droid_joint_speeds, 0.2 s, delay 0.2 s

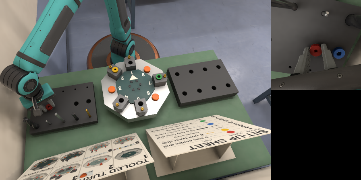R joints 31 4 107 0 69 114, 593 -315 52, 0 0 -100, 58 -82 0, 26. Camera 905 34 777, -47 4 -88, 3 100 3

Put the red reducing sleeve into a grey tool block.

[-0.12, -0.22, 0.00, 0.00, 0.22, 0.14, 0.99]
